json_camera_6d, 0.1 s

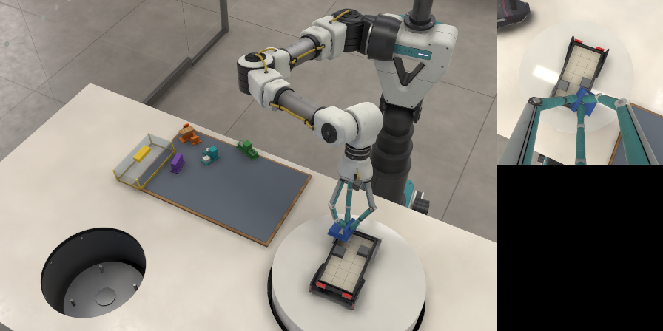R 253 147 1461, -1 85 52, -80 -32 50, 9, tips 0 -12 199, 8 6 199, -8 6 199. Base. Camera 1374, -3 -67 -75
{"arm": {"position": [0.253, 0.147, 1.461], "rotation": [-0.594, 0.412, -0.691, -0.805, -0.318, 0.502], "gripper": 0.009, "thumb": [0.000, -0.012, 0.199], "index": [0.008, 0.006, 0.199], "middle": [-0.008, 0.006, 0.199]}, "base": [0.000, 0.000, 0.000]}

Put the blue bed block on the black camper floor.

{"arm": {"position": [0.269, 0.183, 1.416], "rotation": [-0.481, 0.491, -0.726, -0.876, -0.297, 0.380], "gripper": 0.000, "thumb": [0.000, -0.009, 0.198], "index": [0.007, 0.004, 0.198], "middle": [-0.006, 0.004, 0.198]}, "base": [0.000, 0.000, 0.000]}
